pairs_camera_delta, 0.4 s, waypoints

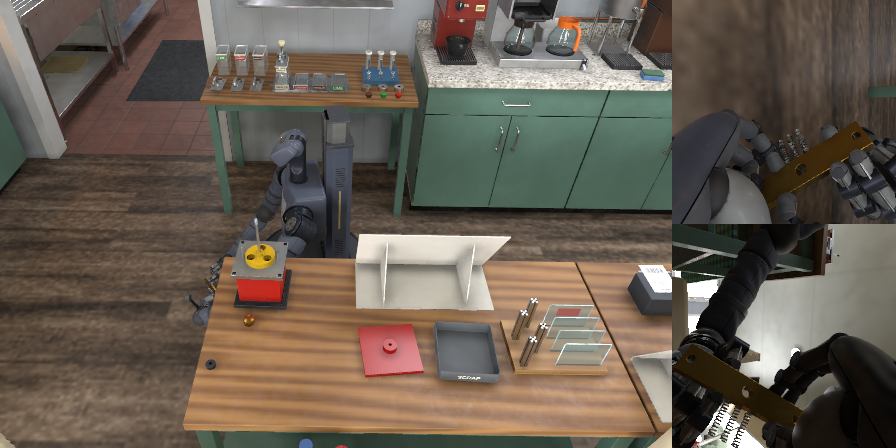R -593 270 2419, -59 52 -62, 58 -27 -77, 18, tips 15 30 124, 24 63 125, 7 63 125, -10 40 61, -21 40 55. L -560 316 2431, 52 -55 65, 63 -26 -73, 10, tips 17 -30 106, 18 -64 108, 6 -45 63, -10 -43 56, -22 -42 51. Base. Camera 2000, 1 -76 -65

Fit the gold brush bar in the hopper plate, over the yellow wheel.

R: position x=+0 y=+0 z=+0 grip=-15 thumb thumb_x=+4 thumb_y=+30 thumb_z=-12 index index_x=-3 index_y=-15 index_z=-6 middle middle_x=-1 middle_y=-15 middle_z=-6 ring ring_x=+0 ring_y=+1 ring_z=-3 little little_x=+0 little_y=+0 little_z=-2 | L: position x=+0 y=+0 z=+0 rotation rx=+0.0 ry=+0.0 rz=+0.0 grip=+1 thumb thumb_x=+0 thumb_y=+2 thumb_z=+0 index index_x=+0 index_y=-2 index_z=+0 middle middle_x=+0 middle_y=+0 middle_z=+0 ring ring_x=+0 ring_y=+1 ring_z=+1 little little_x=+0 little_y=+0 little_z=+0 | base forward=+0 left=+0 turn_left=+0.0
